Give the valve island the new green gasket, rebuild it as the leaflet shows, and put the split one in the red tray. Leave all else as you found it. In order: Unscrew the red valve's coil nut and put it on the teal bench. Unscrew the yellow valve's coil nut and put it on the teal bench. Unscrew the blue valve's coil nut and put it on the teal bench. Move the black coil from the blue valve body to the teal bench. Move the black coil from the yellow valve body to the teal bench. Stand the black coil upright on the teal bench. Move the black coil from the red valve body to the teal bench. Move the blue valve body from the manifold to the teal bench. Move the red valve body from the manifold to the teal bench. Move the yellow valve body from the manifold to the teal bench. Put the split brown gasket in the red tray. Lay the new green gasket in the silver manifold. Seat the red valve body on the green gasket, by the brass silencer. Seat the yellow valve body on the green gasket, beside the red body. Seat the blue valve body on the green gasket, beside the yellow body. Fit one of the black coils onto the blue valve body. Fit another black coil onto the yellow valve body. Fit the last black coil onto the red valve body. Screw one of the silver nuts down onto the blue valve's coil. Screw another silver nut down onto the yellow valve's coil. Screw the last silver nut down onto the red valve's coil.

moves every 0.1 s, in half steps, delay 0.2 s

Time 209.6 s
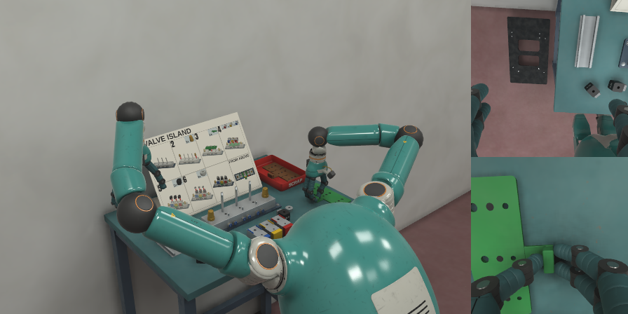C526 R566748673500600500422500437008t500486645i512512646m488511647e640688661 L428687579500600501579499561126t500575645i512426647m488426647e440664514

hold
R498496499t500537473
R494488495
R487474491501496498500t500536474
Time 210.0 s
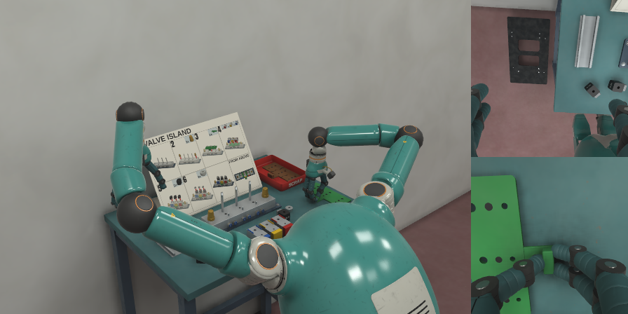C526 R566748673500600500422500437005t500488644i512510645m488509646e640688661 L428687579500600501579499561126t500575645i512426647m488426647e440664514

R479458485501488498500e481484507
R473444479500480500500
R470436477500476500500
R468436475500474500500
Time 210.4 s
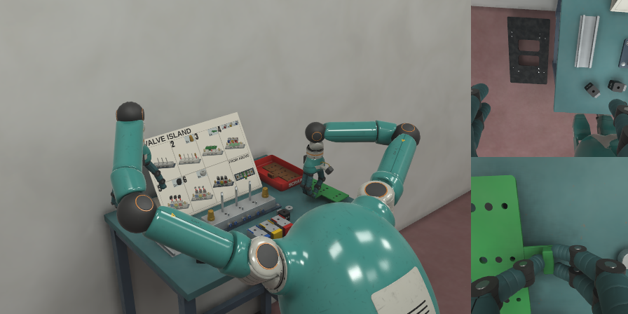C526 R562739669500600500427500431005t500488644i512510645m488509646e636685663 L428687579500600501579499561126t500575645i512426647m488426647e440664514

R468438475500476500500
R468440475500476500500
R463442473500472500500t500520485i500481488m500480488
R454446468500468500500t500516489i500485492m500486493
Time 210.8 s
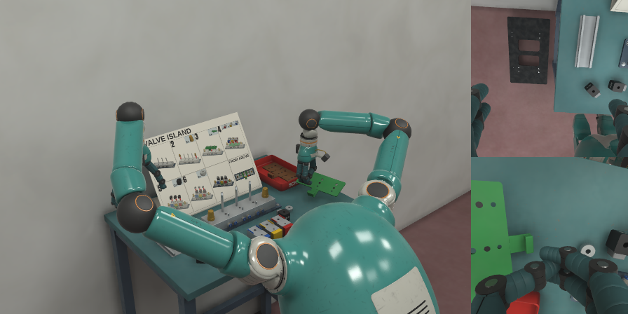C526 R556727665500600500440500420000t500504635i512496639m488494638e630683664 L428687579500600501579499561126t500575645i512426647m488426647e440664514

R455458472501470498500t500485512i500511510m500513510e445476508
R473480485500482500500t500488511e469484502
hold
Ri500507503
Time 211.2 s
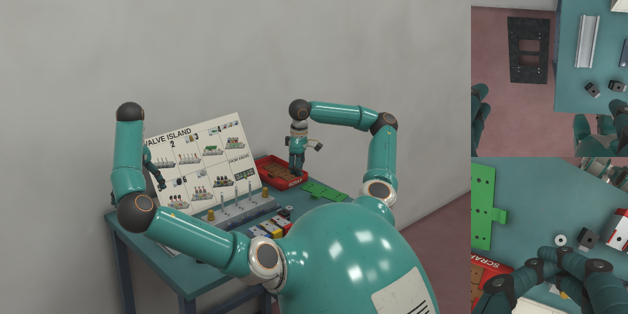C526 R547717659500600501459501409000t500505639i512497644m488496643e618677667 L428687579500600501579499561126t500575645i512426647m488426647e440664514

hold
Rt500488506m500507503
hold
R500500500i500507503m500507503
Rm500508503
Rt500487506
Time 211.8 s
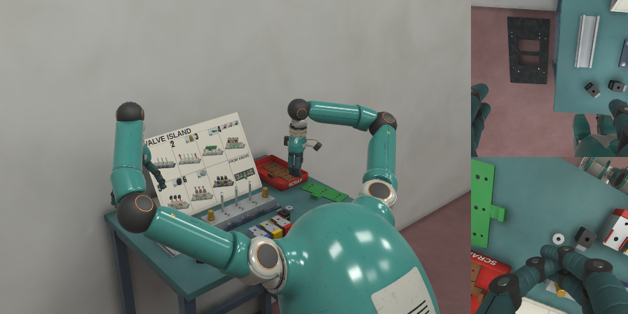C526 R547717659500600500459500409000t500506639i512498644m488497644e618678667 L428687579500600501579499561126t500575645i512426647m488426647e440664514

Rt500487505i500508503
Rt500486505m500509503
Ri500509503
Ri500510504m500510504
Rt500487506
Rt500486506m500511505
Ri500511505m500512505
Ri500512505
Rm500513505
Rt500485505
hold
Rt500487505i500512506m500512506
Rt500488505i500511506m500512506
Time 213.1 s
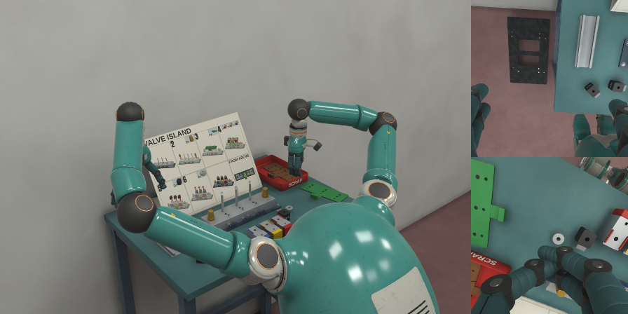C526 R547717659500600500459500409000t500503638i512496642m488495642e618678667 L428687579500600501579499561126t500575645i512426647m488426647e440664514

R503502503i500512506
R512514510500504500500t500483505i500518506m500518506
R524528524500512500500t500474505i500527507m500527507
R543550539500520500500t500468505i500532507m500532507
R557564554500524500500i500533509m500534509
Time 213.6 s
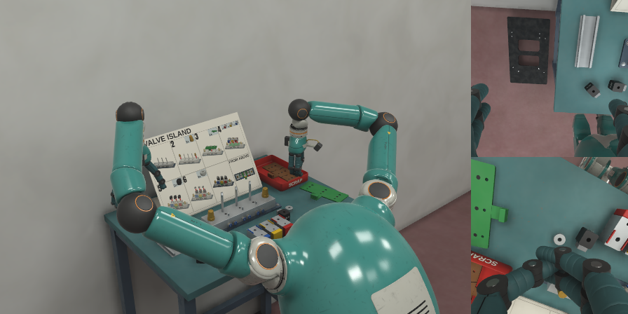C526 R548718660500600500458500409000t500502637i512494641m488493641e620678667 L428687579500600501579499561126t500575645i512426647m488426647e440664514

R563572559500526500500m500534510
R558568555500524500500t500487503i500512502m500517503
R546552542500520500500t500498502m500504500
R529532528500514500500t500501502i500499499m500500499
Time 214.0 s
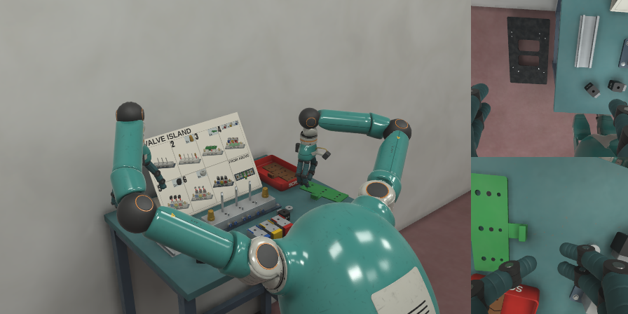C526 R559731670500600500443500418030t500474642i512523648m488521648e632684664 L428687579500600501579499561126t500575645i512426647m488426647e440664514

R514514512t500503501m500499499
R505504504t500503501m500499499
Ri500499499
Rt500502501i500499499m500499500
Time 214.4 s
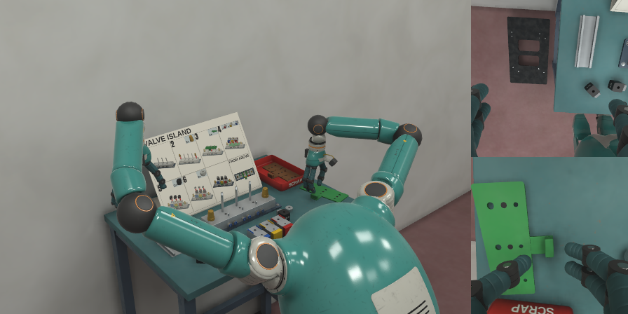C526 R566739677500600500435499424035t500472644i512524648m488524648e639687661 L428687579500600501579499561126t500575645i512426647m488426647e440664514

Rm500499500
R498502499i500499500
R498506499t500501500
R500508500t500501500
R500510500
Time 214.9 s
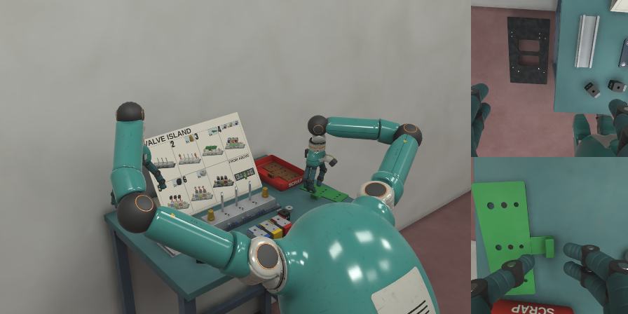C526 R566739677500600500435500424031t500475645i512523647m488523647e639687661 L428687579500600501579499561126t500575645i512426647m488426647e440664514

R501510498t500501500m500499499
R501510498
R500512500
R500512500
